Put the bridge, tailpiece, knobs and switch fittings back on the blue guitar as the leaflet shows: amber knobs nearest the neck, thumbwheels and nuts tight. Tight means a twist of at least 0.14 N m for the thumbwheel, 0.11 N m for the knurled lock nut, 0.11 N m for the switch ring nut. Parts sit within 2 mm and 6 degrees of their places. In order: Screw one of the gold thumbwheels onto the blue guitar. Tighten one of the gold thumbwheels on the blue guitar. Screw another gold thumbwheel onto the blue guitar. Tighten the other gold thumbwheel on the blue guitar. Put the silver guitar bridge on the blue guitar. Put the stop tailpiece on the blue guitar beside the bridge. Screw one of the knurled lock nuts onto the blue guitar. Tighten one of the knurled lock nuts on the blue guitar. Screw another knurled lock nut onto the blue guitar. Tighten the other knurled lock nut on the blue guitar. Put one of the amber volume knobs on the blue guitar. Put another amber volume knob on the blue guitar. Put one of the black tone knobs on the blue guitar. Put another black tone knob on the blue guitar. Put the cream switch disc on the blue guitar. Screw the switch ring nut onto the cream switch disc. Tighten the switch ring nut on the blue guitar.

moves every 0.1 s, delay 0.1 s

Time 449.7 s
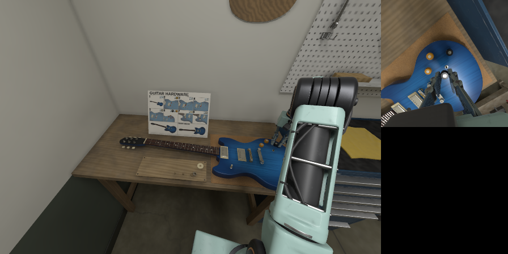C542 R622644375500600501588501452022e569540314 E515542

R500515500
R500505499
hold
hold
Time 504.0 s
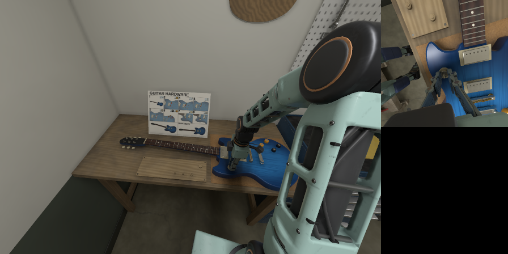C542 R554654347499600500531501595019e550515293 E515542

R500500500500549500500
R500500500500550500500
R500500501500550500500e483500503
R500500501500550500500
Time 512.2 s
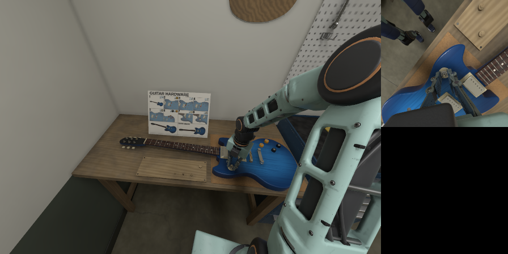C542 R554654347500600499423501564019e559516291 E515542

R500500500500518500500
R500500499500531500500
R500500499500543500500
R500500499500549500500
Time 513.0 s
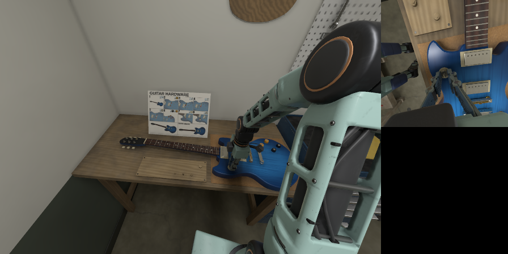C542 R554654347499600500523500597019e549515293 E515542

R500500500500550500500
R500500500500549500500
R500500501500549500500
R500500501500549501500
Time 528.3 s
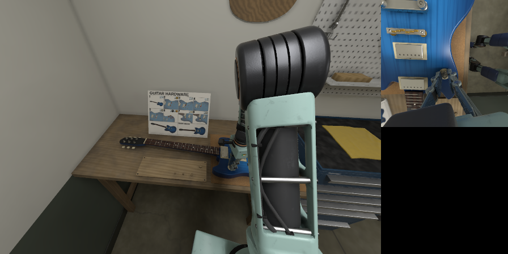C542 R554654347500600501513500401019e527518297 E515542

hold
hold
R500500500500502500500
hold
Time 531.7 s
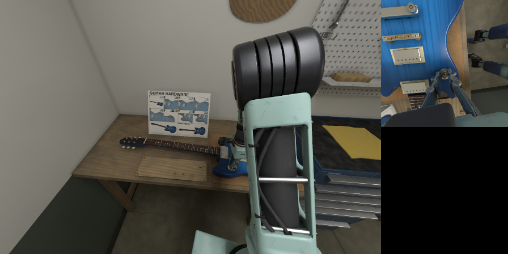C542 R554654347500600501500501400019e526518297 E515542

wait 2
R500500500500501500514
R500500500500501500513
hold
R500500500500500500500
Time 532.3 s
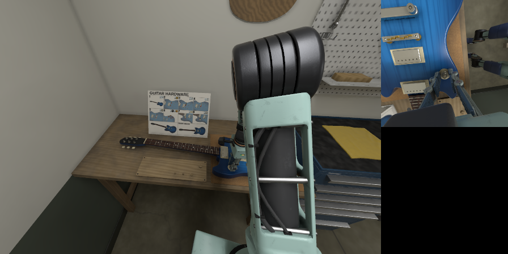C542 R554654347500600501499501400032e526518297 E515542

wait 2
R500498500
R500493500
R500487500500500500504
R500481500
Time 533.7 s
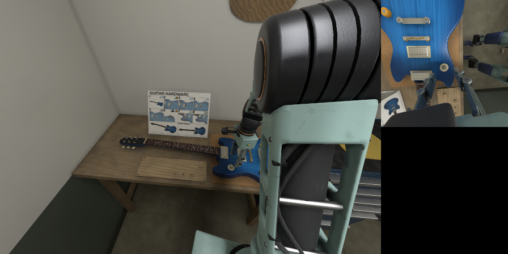C542 R555635346500600501513501401059e530509281 E515542

R511477490499485500523
R513478489500485499500
R513480488500487499512
R511482489499488500500
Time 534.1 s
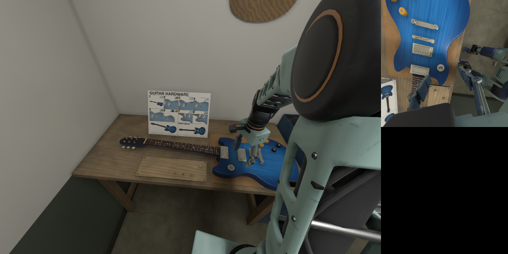C542 R560625342501600502535501406088e535505272 E515542

R510484492499489500500
R508486493500490500500
R505490495500493500500
R503496497
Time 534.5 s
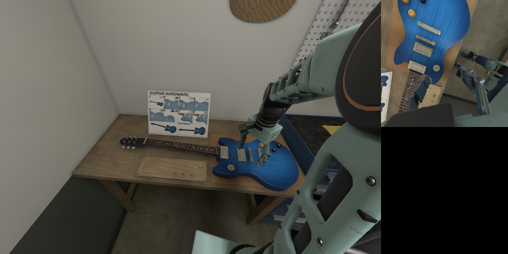C542 R564618338500600502550501413090e538504266 E515542

hold
hold
hold
hold
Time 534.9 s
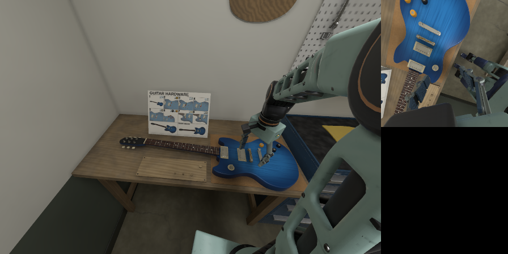C542 R565617337500600501551501414090e538504266 E515542

hold
hold
hold
hold
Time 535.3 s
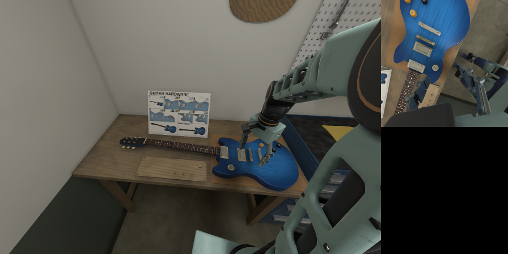C542 R564617337500600501551501414090e538504266 E515542

hold
hold
hold
hold
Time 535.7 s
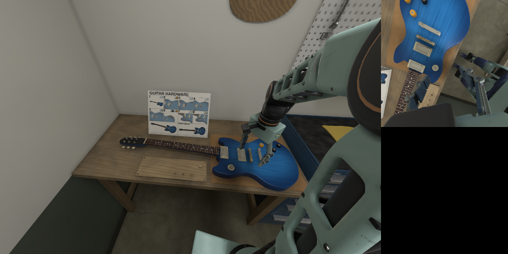C542 R564617337500600501551501414090e538504266 E515542

done
